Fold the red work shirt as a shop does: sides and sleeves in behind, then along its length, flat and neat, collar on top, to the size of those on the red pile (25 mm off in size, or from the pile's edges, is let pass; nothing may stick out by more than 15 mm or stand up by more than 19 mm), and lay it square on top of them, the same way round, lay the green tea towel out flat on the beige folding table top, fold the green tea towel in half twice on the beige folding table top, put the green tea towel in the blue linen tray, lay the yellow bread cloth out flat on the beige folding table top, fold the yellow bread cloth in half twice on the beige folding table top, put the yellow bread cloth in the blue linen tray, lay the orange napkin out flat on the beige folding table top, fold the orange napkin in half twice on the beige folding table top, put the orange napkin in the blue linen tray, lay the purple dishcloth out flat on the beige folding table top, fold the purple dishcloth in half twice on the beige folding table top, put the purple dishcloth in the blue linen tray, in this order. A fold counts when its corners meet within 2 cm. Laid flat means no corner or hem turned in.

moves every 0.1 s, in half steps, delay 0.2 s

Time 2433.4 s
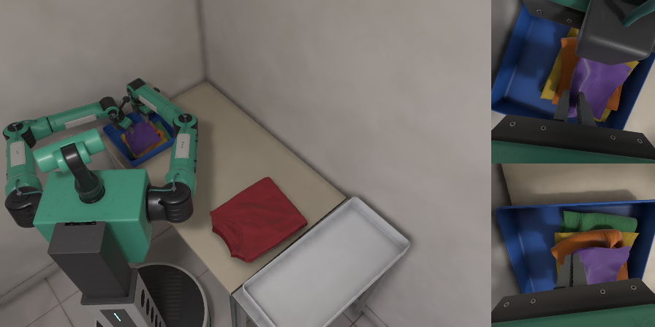C552 R372864603500600500574500433002e435802534 L358863585519596521579497439014e271800519

R499510504 L497510505
R501510504 L497510505
R499510504 L499510504
R498510502 L501510504
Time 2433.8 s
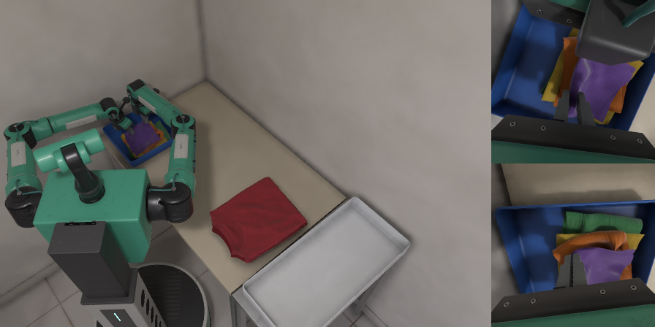C552 R372866604500600500574500433002e433803533 L357865586519596521579497439014e272801519

R500508502 L499510504
R500508502 L498510502
R498508502 L500510502
R498508502 L500510502
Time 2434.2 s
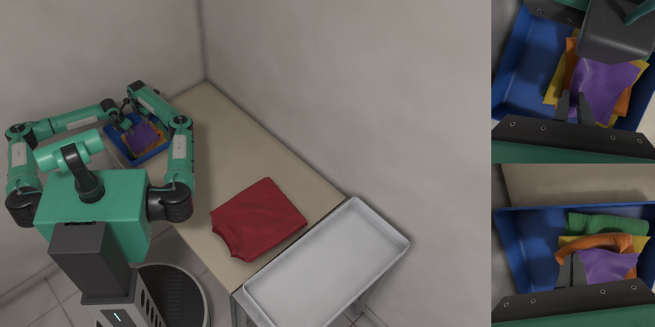C552 R371869605500600499574500433002e431804533 L356868587519596521580497439014e272803519

R500508502 L498510502
R500508502 L498510502
R500508500 L500508502
R500506498 L500508502
